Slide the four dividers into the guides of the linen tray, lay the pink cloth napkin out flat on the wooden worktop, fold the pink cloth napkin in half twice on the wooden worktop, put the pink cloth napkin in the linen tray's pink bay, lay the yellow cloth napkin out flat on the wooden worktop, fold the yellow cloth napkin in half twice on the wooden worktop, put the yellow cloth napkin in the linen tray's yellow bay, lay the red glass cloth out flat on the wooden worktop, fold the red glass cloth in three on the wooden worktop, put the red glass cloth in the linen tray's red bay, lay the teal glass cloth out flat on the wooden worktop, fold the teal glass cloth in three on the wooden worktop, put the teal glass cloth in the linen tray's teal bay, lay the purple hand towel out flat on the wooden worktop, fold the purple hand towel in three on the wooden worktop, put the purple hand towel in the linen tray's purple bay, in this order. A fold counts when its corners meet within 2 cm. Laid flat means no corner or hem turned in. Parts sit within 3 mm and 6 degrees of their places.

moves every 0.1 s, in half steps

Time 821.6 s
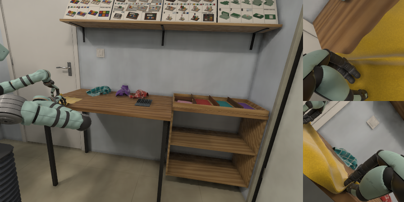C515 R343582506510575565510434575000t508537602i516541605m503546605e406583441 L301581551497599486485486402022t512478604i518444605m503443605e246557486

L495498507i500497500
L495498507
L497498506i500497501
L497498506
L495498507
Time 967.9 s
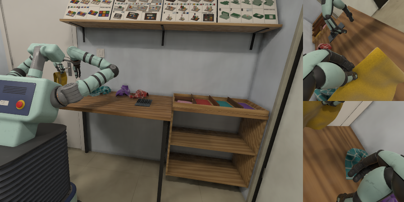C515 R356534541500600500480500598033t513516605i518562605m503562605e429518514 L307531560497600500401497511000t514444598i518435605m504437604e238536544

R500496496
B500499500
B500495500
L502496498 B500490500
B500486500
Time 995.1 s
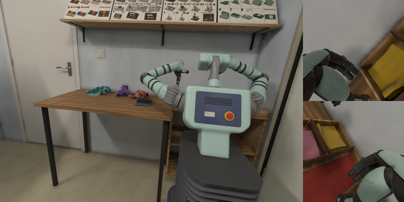C515 R616534540500600500478500598033t513516605i518562605m503562605e691518515 L558544583501600509484509402038t513486604i518435605m503435605e488530534

L500498496
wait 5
L502496498
hold
hold
B499500500
B491501500
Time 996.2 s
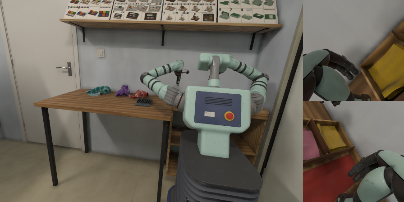C515 R616534540500600500478500598033t513516605i518562605m503562605e691518514 L559544583501600509486509401038t513486604i518435605m503435605e488530534

L502496496 B476501499
B461502499
B453503499
B453503499
B460502500
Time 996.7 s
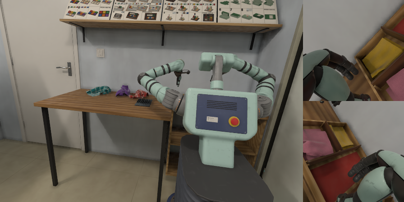C515 R613533521500600501479499598033t513516605i518562605m503562605e687517494 L556543564501600509485510402038t513486604i518435605m503435605e484529514

B474501500
B490502500
B499507500
B501515500
L493494493500500500500 B500525500
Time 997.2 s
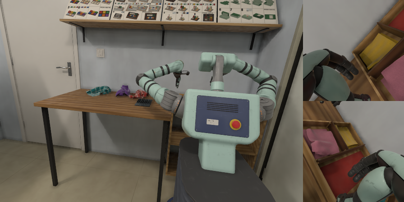C515 R610535515499600499479500598033t513516605i518562605m503562605e682518489 L552545558501600508485508401038t513486604i518435605m503435605e480530509

B500534500
L491494493 B500542500
B500550500
B500556500
B500561500
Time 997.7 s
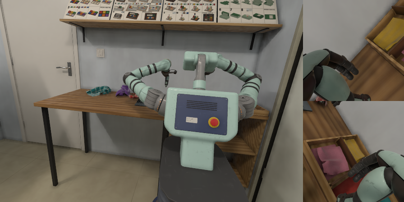C515 R585534518500600500479500598033t513516605i518562605m503562605e658518492 L527544560501600508485508401038t513486604i518435605m503435605e456530512

B500564500
B500567500
B500568500
B500567500
B500565501
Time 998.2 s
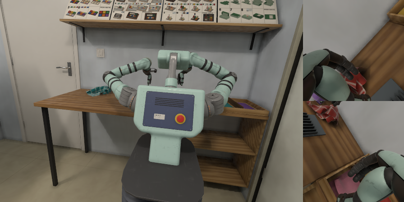C515 R551534522500600500479500598033t513516605i518562605m503562605e622518497 L494544565501600508485508401038t513486604i518435605m503435605e420529517

B500561501
B500556500
B500550500
B500543500
B500535500
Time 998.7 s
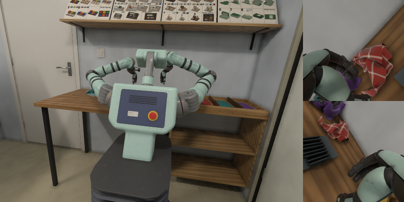C515 R518534527500600500479500598033t513516605i518562605m503562605e593518501 L460544569501600508485508401038t513486604i518435605m503435605e390529521

B500526500
B500517500
hold
hold
hold
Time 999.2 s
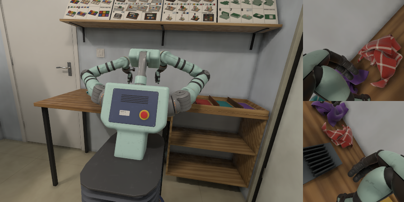C515 R510534528500600500479500598033t513516605i518562605m503562605e585518502 L452544570501600508485508401038t513486604i518435605m503435605e383529522

hold
hold
hold
hold
hold
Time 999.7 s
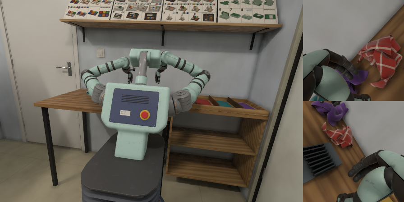C515 R510534528500600500479500598033t513516605i518562605m503562605e585518502 L453544570501600508485508401038t513486604i518435605m503435605e382529522

L498506504500506500500
L495516513498512500500t500499500
L496524521498516502500i500501500m500501500
L497528525498520502500i499500500m500501500
L495530527496524500500t500495500i500503500m500502500
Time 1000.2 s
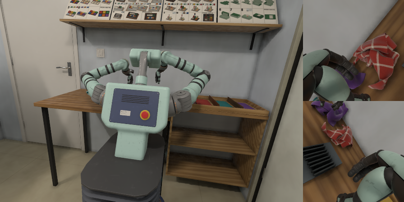C515 R511534528500600500479500598033t513516605i518562605m503562605e585518502 L452549575501600506473506404037t513485604i518436605m503436605e381535523

L495530527496524500500t500498500i500502500
L495532527498524502500t500495500i500504500m500502500
L497534527498524502500t500500501i500501500
L497534527496524500500t500496500i500503500m500502500
L497532525496524500500t500501500i501500500m500501500
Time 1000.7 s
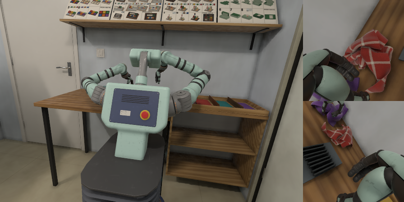C515 R511534528500600500479500598033t513516605i518562605m503562605e585518502 L451559583501600502451502413030t513481605i518439605m503438605e381544524

L499534522496522502500i501500500
L498534518497520504500i500499500
L502536516495516505500
L504540514493512505500t500499500i499500500
L503540508493508505500t500499500i500501500m500501500
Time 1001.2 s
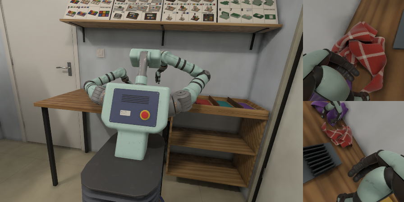C515 R511534528500600500479500598033t513516605i518562605m503562605e585518502 L451570588497600497437496423031t513482605i518439605m504439605e385550527

L500538504495504505500i499500500m499500500
L500532500498502504500t500495500i500503500m500501500
L500526498t500499500i500501500m500501500
L500514498
Lt500502500
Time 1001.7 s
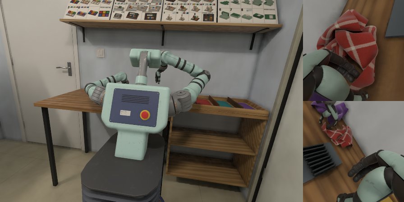C515 R511534528500600500479500598033t513516605i518562605m503562605e585518502 L451579589494600494435492424027t513480605i518441605m503440605e385554527

L500496498500500500500
hold
Lt500499500i500502500m500502500
Lt500495499i500503500
L500494498t500498500i500502500
hold
Lt500495499i500504499m500502499
L500494496498500500500t500499500i500502500m500502500
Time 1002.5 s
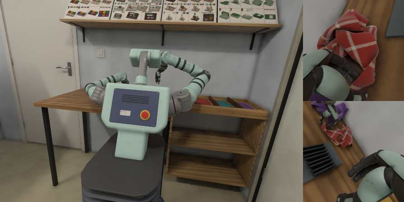C515 R511534528500600500479500598033t513516605i518562605m503562605e585518502 L451579589494600494435492424022t513478604i518444605m503442605e385554527

Lt500496500i500504500m500504500
L502496498m500504501
Lt500497500i500504500m500504500
Lt500497500i500504500m500505500
L500496498t500496500i500504500m500505500
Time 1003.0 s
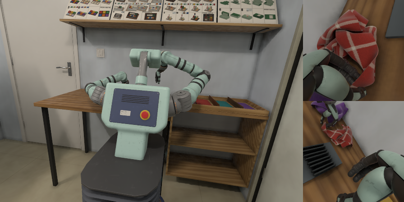C515 R511534528500600500479500598033t513516605i518562605m503562605e585518502 L451579589494600493435491424012t513473604i518449605m503448605e385554527

Li500504500m500505500
Lt500496500i500505500m500505500
Lt500496500i500505500m500505500
Lt500496500i500505500m500505500
Lt500496500i500505500m500505500
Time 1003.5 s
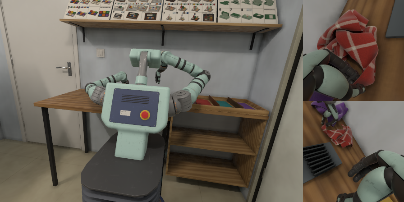C515 R511534528500600500479500598033t513516605i518562605m503562605e585518502 L451579589494600493435491424000t513468604i518455606m503456605e385554527

Lt500496500i500506499m500506500
Lt500494500i500506498
Lt500493499
Lt501490497i499506498m501505498
Lt502481493i498510496m501508496
Lt503474489i498515493m501510494
hold
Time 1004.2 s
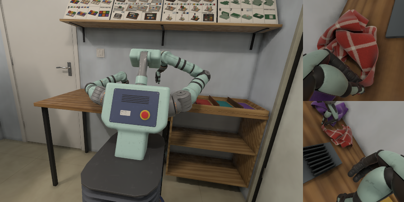C515 R511534528500600500479500598033t513516605i518562605m503562605e585518502 L451579589494600493435491424000t512467606i516460605m504460606e385554527

hold
L500496498
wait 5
L500474496502502500500
L501448494504502498500
L501432494505504495500
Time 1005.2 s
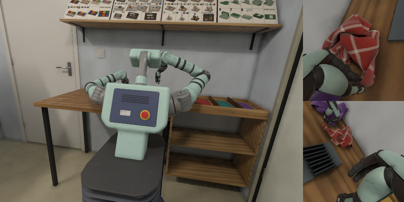C515 R511534528500600500479500598033t513516605i518562605m503562605e585518502 L450575589495600494435492425000t512467606i517460605m504460606e385552527

L501422494505506495500
L499416492505506495500
L497414488507506495500
L496418486510510499500
L498422484511516505500
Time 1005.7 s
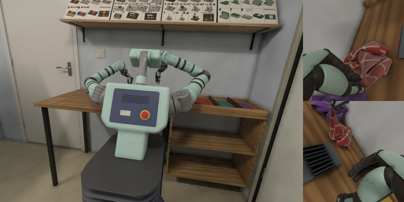C515 R511534528500600500479500598033t513516605i518562605m503562605e585518502 L450552587498600502429500429000t512467606i517460605m504460606e386542527

L500424482513518507500
L500426482515520508500
L498428482515522510500
L496428480516524512500
L496428480516524512500
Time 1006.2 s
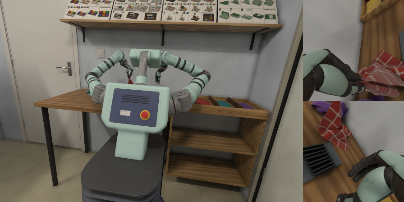C515 R511534528500600500479500598033t513516605i518562605m503562605e585518502 L449532583492598517417502445000t512467605i517461605m504460606e388533527

L498428480515522510500
L498426480517522510500
L498426480517522510500
L495424474517520510500
L492420471519518508500
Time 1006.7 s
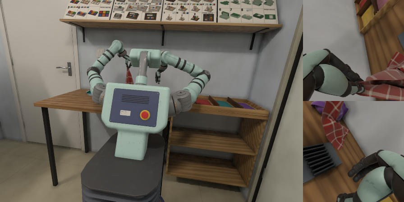C515 R511534528500600500479500598033t513516605i518562605m503562605e585518502 L448512579488593534407501464000t512467605i517461605m504460606e392523526

L492418469521516506500
L492420467521514506500
L494422464521516506500
L494420464521516506500
L492420465521516506500
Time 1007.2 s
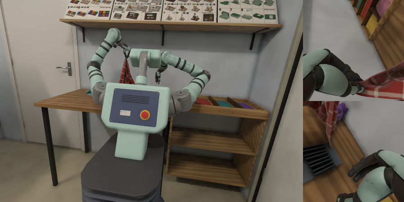C515 R511534528500600500479500598033t513516605i518562605m503562605e585518502 L446491571490584553402502479000t512467605i517461605m504461606e394513523

L490422463521514506500e519470492
L487424459521514504500
L487424455521516504500
L488426453520516502500
L488428451518514502500
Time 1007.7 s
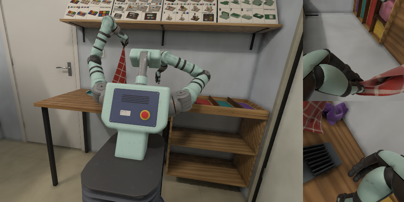C515 R511534528500600500479500598033t513516605i518562605m503562605e585518502 L442470560497572569400501494000t512467605i517461605m504461606e397503518

L490430451518514502500
L492432453518514500500
L493442461514510500500
L494454468510508501500
L498474480
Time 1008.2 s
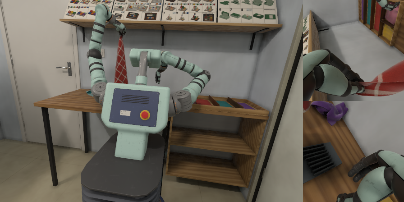C515 R511534528500600500479500598033t513516605i518562605m503562605e585518502 L440453550505562578400501506000t512467605i517461605m504461606e401494511

hold
hold
hold
L500496496
hold
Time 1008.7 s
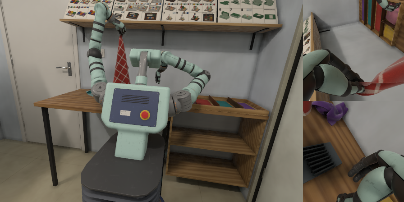C515 R511534528500600500479500598033t513516605i518562605m503562605e585518502 L440453549505561579400501506000t512467605i517461605m504461606e401493510

hold
hold
hold
hold
hold
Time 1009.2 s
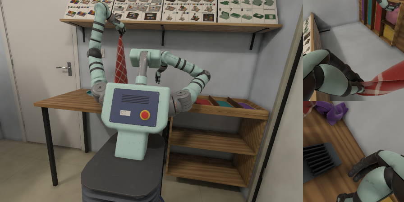C515 R511534528500600500479500598033t513516605i518562605m503562605e585518502 L440453549505561579400501506000t512467605i517461605m504461606e401493510

hold
hold
hold
B500504500
B499511500
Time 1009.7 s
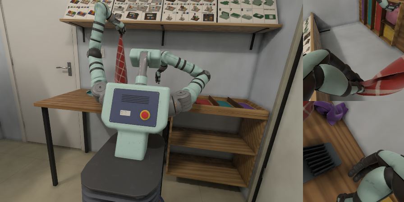C515 R511534528500600500479500598033t513516605i518562605m503562605e584518502 L440453549505561579400500506000t512467605i517461605m504461606e400493511

B499520499
B498528499
B498536499
B498543499
B497550499
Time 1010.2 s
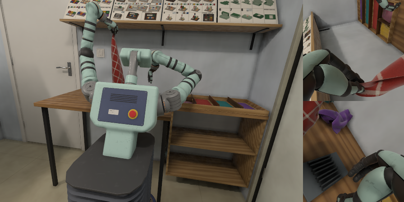C515 R494534529500600500479500598033t513516605i518562605m503562605e568518503 L423452550505561579400500506000t512467605i517461605m504461606e384493512

B496556499
B496560499
B497564498
B497567498
B496568498
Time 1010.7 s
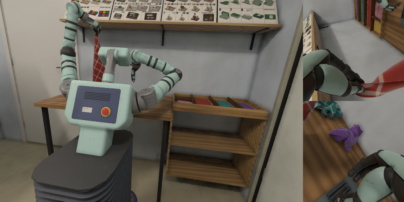C515 R461534532500600500480500598033t513516605i518562605m503562605e535518506 L390453554506561579400500507000t512467605i517461605m504461606e351493516

B496569498
B496568499
B496567499
B496564498
B497560498
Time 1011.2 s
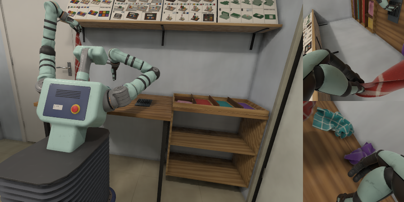C515 R424534535500600500480500598033t513516605i518562605m503562605e498518508 L353453557506561579400501507000t512467605i517461604m504461606e314493520

B497555499
B497550499
B497543499
B498536499
B498528499
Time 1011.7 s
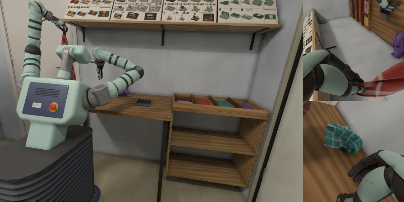C515 R398534538500600500481500598033t513516605i518562605m503562605e473518510 L328453560507561579400501508000t512467605i517461604m504461606e289493522

B499520499
B499511500
hold
hold
hold
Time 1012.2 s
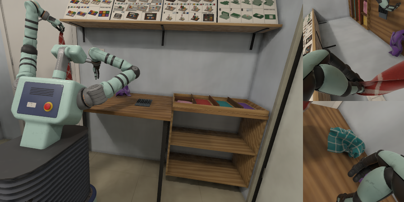C515 R394534538500600500481500598033t513516605i518562605m503562605e467518511 L323453560507561579400500508000t512467605i517461604m504461606e283493523

hold
hold
hold
hold
hold
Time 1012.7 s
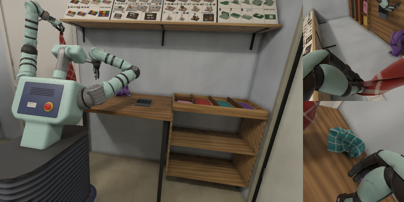C515 R393534538500600500481500598033t513516605i518562605m503562605e467518511 L323453561507561579400501508000t512467605i517461604m504461606e283493523

hold
hold
hold
hold
hold
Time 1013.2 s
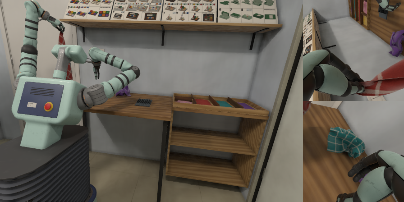C515 R393534538500600500481500598033t513516605i518562605m503562605e467518511 L323453561507561579400501508000t512467605i517461604m504461606e283493523

hold
R493508513t500501500
R485518530498500500500t500502500i500499500m500499500
R479526541496500498500i500498500m500498500
R473530546496500498500t500502500i500497500m500497500
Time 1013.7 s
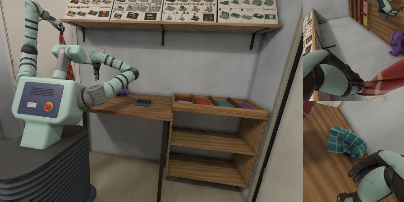C515 R391538544501600498481502598031t513518605i518561605m503561605e464521515 L323453561507561579400500508000t512467605i517461604m504461606e283493523

R472534550496500498500t500506499i500497500
R472536554496500500500t500502500m500498500e465552541
R470536556496498500500t500501500
R470538556496498500500t500501500i500498500m500498500
R470534556498500500500t500504499i500497499m500498499
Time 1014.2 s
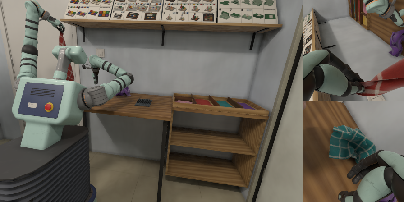C515 R383549560502600492480508598025t513521605i518558605m503558605e454532525 L323453561507561579400500508000t512467605i517461604m504461606e284493523

R470534554498500498500t500502500i500498500m500498500
R470536554496500498500t500505499i500497499m500498499
R470538556496500500500t500501500i500499500m500498500
R472540554498500500500t500502500i500499500m500499500e450550518
R472540550498500500500t501508498i500495499m500497499
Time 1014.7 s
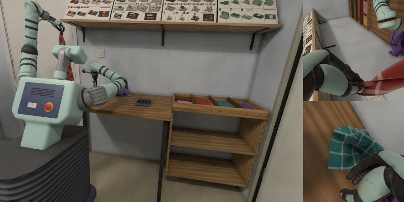C515 R374560575503599487480513597018t513525604i518555605m503555605e441542531 L323453561507561579400500508000t512467605i517461604m504461606e284493523

R471542546496500498500t500501500i500500501m500500501
R473546542494500499500t500506498i500496499m500498499
R474550535494500499500t499495502i500502501m500500501
R477552529494500499500t499495501
R486546518
